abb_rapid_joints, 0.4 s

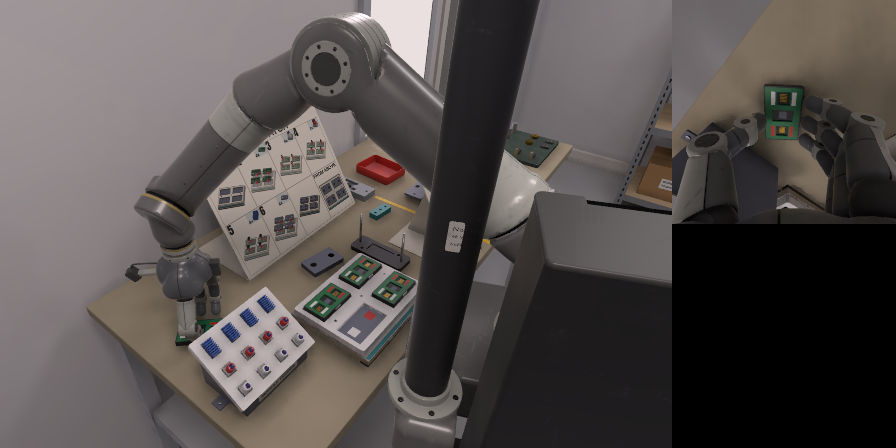R joints -78 49 9 89 -23 51 56, 127 608 41, 0 0 -100, 94 35 0, 47, tips 0 -36 176, 30 34 178, 0 34 178, -30 34 178. Torso joints 765. Base. Camera -413 175 739, 78 21 -59, 26 -97 0
MoveAbsJ [-77.6,48.8,8.8,88.5,-23.0,50.8,56.4], vmax, fine, tool0;
g_MoveTo 46.5;
Set_thumb [0.0,-36.0,175.8];
Set_index [30.3,33.9,178.0];
Set_middle [0.0,33.8,178.2];
Set_ring [-30.3,33.9,178.1];
Set_torso [764.7];
Set_base [0.0,0.0,0.0];

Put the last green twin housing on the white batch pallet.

MoveAbsJ [-77.7,49.4,8.7,88.5,-22.9,49.9,56.8], vmax, fine, tool0;
g_MoveTo 46.8;
Set_thumb [0.0,-36.4,175.9];
Set_index [30.3,34.0,178.0];
Set_ring [-30.3,33.9,178.0];
Set_base [0.2,0.0,0.0];
